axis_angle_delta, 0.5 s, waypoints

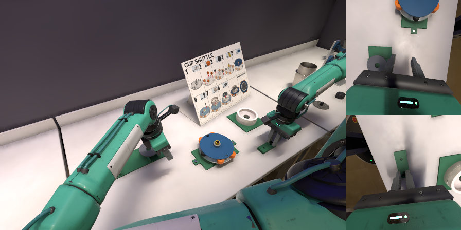R 354 -127 891, 0 0 -100, 100 5 0, 14. L 471 299 947, -3 -35 -94, -100 9 0, 44. Base. Camera 80 485 1471, 68 -36 -64, -47 -88 0

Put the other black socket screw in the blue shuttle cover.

right position: 0.0 0.1 0.2; gripper: 0.7
left position: 0.0 0.0 0.0
base: 0.0 0.0 0.0
